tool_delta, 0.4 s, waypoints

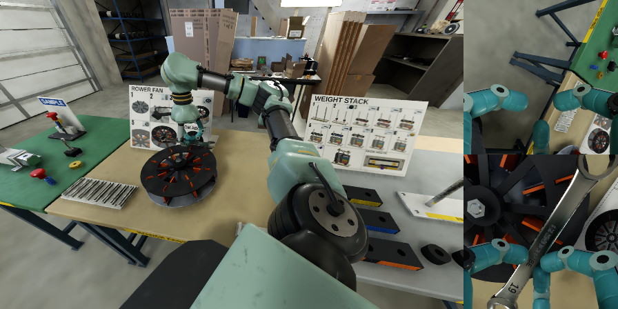R -157 344 480, -1 100 -6, 22 6 97, 11, tips 0 -23 134, 6 5 133, -7 5 133. L -576 250 -58, -32 82 48, -72 -54 43, 30, tips 0 23 132, 20 -12 132, -20 -11 133. Base. Head -54 40. Camera 492, 0 65 76, 100 0 0

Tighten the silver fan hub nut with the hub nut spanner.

R590435494503500501489t500506496i495496496m504496496 L501500500500500500501t500501500i500500500m500500500 B500500500
